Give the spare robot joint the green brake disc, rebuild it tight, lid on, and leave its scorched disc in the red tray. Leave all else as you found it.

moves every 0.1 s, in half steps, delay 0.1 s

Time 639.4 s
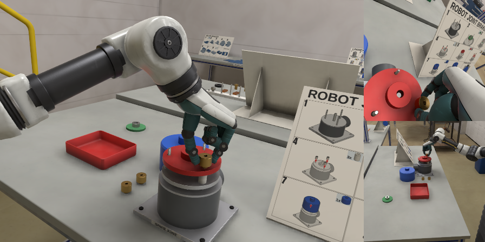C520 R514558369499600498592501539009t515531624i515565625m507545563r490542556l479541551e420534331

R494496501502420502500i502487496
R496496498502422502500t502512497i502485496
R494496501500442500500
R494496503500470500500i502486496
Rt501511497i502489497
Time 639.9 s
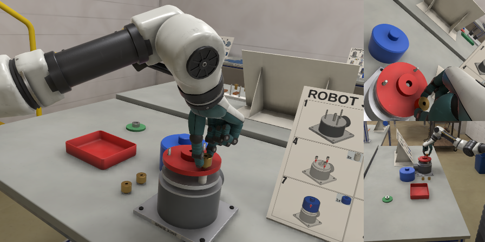C520 R514558369500600498555501584009t515530624i515564625m507545563r490543556l478542551e425525336

Rt501513496i502488496
Rt501514496
Rt501510498i501491498
Rt500503500i500498500
Rt500499500i500501500
Rt500497500i500503500
R494498499t500496500i500504500
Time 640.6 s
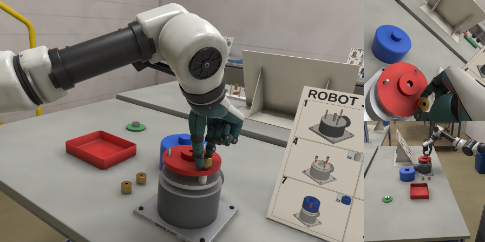C520 R514558369499600499553502585011t515529624i515565625m507545563r490543556l478542551e426523338

hold
Rt501497500m500499502r500499501l500499501
Ri500501500m500499506r500499504l501497503
Ri500501500m500498507l500499504
Rt500499500m500499507r500499507l500499503
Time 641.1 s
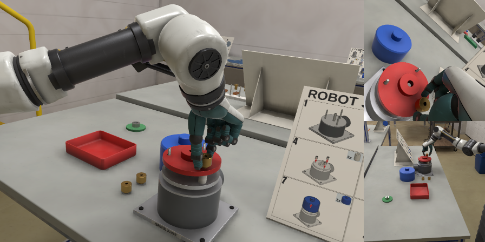C520 R514558369499600498553502585017t515525624i515569625m507544565r490542557l478540552e425524338

Rm500500505l500500505
Rr500499505
R494494499500506500500m500500502l501500504
R496494498500532498500m500501502
R496496498500558498500
